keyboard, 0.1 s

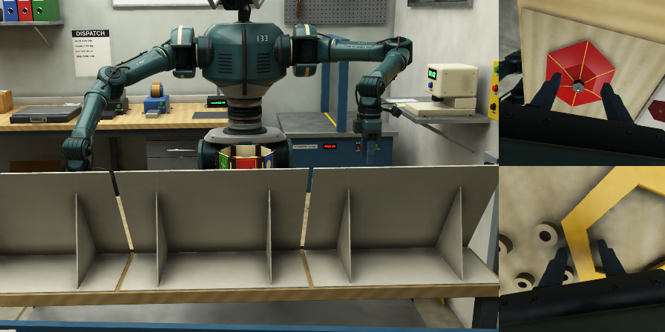R -478 573 1452, 0 100 0, 1 0 -100, 48. L 344 426 1558, 0 100 0, 1 0 -100, 62. Base. Camera 597, 0 28 96, 100 1 0

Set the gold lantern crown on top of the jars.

R> x40
